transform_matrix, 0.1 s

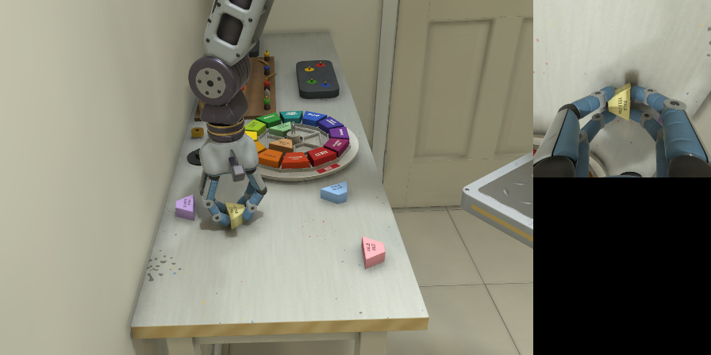R 663 343 23, 0 0 -100, 30 95 0, 20, tips 19 -17 146, 18 18 146, -18 17 146, -18 -17 146. Base. Camera 14 685 550, 71 -45 -54, -56 -83 -5
matrix: -0.953 0.303 0.003 0.663 0.303 0.953 -0.002 0.343 -0.003 -0.001 -1.000 0.023; gripper: 0.020; thumb: 0.019 -0.017 0.146; index: 0.018 0.018 0.146; middle: -0.018 0.017 0.146; ring: -0.018 -0.017 0.146
base: 0.000 0.000 0.000

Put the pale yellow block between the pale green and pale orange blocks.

gripper: 0.004; thumb: 0.019 -0.012 0.144; index: 0.018 0.010 0.144; middle: -0.018 0.009 0.143; ring: -0.018 -0.010 0.143
